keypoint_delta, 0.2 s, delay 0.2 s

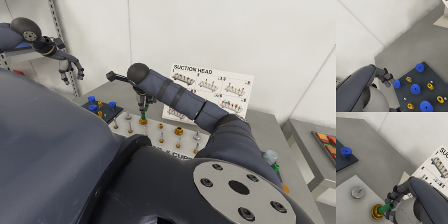R -77 363 553, -2 100 2, 15 -1 99, 7, tips 15 34 124, 25 57 126, 6 57 125, -10 43 56, -22 41 51. L -395 284 637, 0 100 0, -32 0 -95, 52, tips 15 -13 124, 24 -80 125, 6 -80 125, -10 -40 66, -21 -39 60. Base. Camera 489, 5 55 83, 100 -8 0

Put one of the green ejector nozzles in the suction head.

R500506500501499508498499494t502510497i498492497m500496498r500500500l500500500 L500500500t500500500i500500500m500500500r500500501l499500500 B500500500
